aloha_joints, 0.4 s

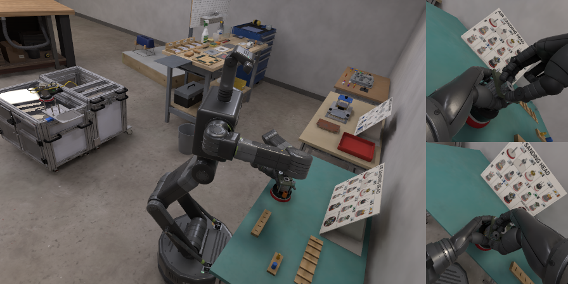R joints 91 7 -107 118 -131 92 -62, 356 46 948, 0 0 -100, 100 -4 0, 26, tips 15 26 125, 24 67 125, 6 67 125, -10 40 66, -22 39 59. L joints -15 10 -19 110 69 -14 22, 388 17 896, 33 -94 -9, -94 -33 1, 51, tips 16 -18 128, 27 -87 127, 3 -81 131, -13 -118 118, -30 -109 99. Torso joints 346. Base. Camera 105 -1127 1840, -9 82 -56, 97 21 14
[-0.270, 0.173, -0.330, 1.919, 1.204, -0.240, 0.383, 0.53, 0.016, -0.018, 0.128, 0.027, -0.087, 0.127, 0.003, -0.081, 0.131, -0.013, -0.118, 0.118, -0.030, -0.109, 0.099, 1.593, 0.119, -1.865, 2.054, -2.278, 1.600, -1.083, 0.27, 0.015, 0.026, 0.125, 0.024, 0.067, 0.125, 0.006, 0.067, 0.125, -0.010, 0.040, 0.066, -0.022, 0.039, 0.059, 0.346, 0.000, 0.000, 0.000]

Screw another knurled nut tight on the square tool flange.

[-0.269, 0.176, -0.336, 1.918, 1.208, -0.232, 0.374, 0.37, 0.016, -0.049, 0.123, 0.025, -0.067, 0.127, 0.003, -0.071, 0.129, -0.014, -0.117, 0.118, -0.031, -0.110, 0.098, 1.710, 0.368, -1.998, 2.104, -2.318, 0.844, -1.918, 0.27, 0.015, 0.026, 0.125, 0.024, 0.066, 0.125, 0.006, 0.067, 0.125, -0.010, 0.040, 0.066, -0.022, 0.039, 0.059, 0.347, 0.000, 0.000, 0.000]
